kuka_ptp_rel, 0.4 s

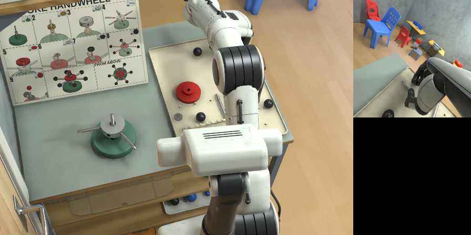R joints 8 40 83 -62 61 79, 729 -211 925, 0 0 -100, 24 -97 0, 8, tips 24 45 155, 25 88 157, 9 62 105, -14 57 93, -30 55 85. Torso joints 540. Base. Camera -352 344 2333, 51 -19 -84, -30 -95 3

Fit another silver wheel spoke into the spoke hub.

PTP_REL {A1 -0.10, A2 0.05, A3 -0.09, A4 -0.01, A5 0.10, A6 0.01}
